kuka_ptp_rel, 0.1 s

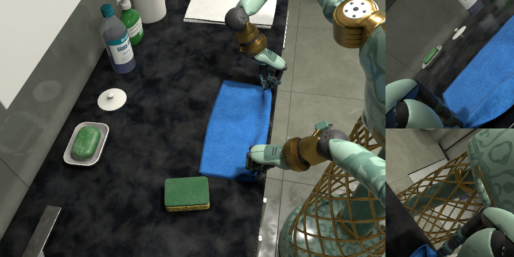R joints 72 108 95 124 -56 -86 -127, 182 -293 31, 16 13 -98, -69 72 -2, 0, tips 10 30 105, 16 42 105, 5 38 53. L joints 103 2 64 108 38 47 -89, 363 -119 31, 13 -13 -98, -68 71 -19, 0, tips 14 -30 105, 15 -42 105, 5 -38 53. Torso joints 704. Camera 641 166 724, -26 -53 -81, -85 53 -7

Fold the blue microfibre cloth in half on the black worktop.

R: PTP_REL {A1 -0.08, A2 0.10, A3 -0.27, A4 0.13, A5 -0.16, A6 0.27, A7 -0.15}
R: GRIP(0.4)
L: PTP_REL {A1 -0.16, A2 0.07, A3 -0.09, A4 0.11, A5 -0.30, A6 0.08, A7 0.14}
